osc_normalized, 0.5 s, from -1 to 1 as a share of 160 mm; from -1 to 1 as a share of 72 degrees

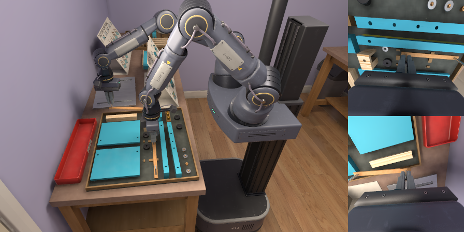R 656 -84 95, 1 0 -100, 99 -13 1, 5. L 454 148 49, 0 0 -100, -2 100 0, 5. Base. Camera 430 837 713, -7 -78 -62, -100 9 0

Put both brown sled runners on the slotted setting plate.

[-0.036, -0.087, 0.081, 0.000, -0.002, -0.288, 0.99, 0.006, -0.002, 0.117, 0.000, 0.000, 0.000, 1.00, 0.000, 0.000, 0.000]
